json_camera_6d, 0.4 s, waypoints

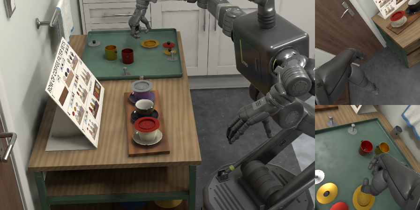R -71 -340 2325, 33 79 51, -80 52 -29, 16, tips 17 25 107, 17 69 108, 7 43 74, -10 40 66, -22 39 59. L 275 89 1395, 2 83 55, 100 -3 0, 96, tips 15 12 123, 21 -106 124, 4 -106 125, -13 -107 122, -28 -104 102. Base. Camera 1099, -2 -83 -56
{"right": {"position": [-0.071, -0.340, 2.325], "rotation": [0.500, 0.315, -0.807, -0.801, 0.523, -0.292], "gripper": 0.016, "thumb": [0.017, 0.025, 0.107], "index": [0.017, 0.069, 0.108], "middle": [0.007, 0.043, 0.074], "ring": [-0.010, 0.040, 0.066], "little": [-0.022, 0.039, 0.059]}, "left": {"position": [0.275, 0.089, 1.395], "rotation": [-0.012, -0.554, 0.832, 1.000, -0.027, -0.004], "gripper": 0.096, "thumb": [0.015, 0.012, 0.123], "index": [0.021, -0.106, 0.124], "middle": [0.004, -0.106, 0.125], "ring": [-0.013, -0.107, 0.122], "little": [-0.028, -0.104, 0.102]}, "base": [0.000, 0.000, 0.000]}

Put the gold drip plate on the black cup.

{"right": {"position": [-0.066, -0.326, 2.405], "rotation": [0.536, 0.310, -0.785, -0.779, 0.540, -0.319], "gripper": 0.017, "thumb": [0.017, 0.025, 0.107], "index": [0.017, 0.069, 0.108], "middle": [0.007, 0.043, 0.074], "ring": [-0.010, 0.040, 0.066], "little": [-0.021, 0.039, 0.059]}, "left": {"position": [0.274, 0.089, 1.395], "rotation": [-0.011, -0.554, 0.832, 1.000, -0.027, -0.004], "gripper": 0.096, "thumb": [0.015, 0.012, 0.123], "index": [0.021, -0.106, 0.124], "middle": [0.004, -0.106, 0.125], "ring": [-0.013, -0.107, 0.122], "little": [-0.028, -0.104, 0.102]}, "base": [0.000, 0.000, 0.000]}
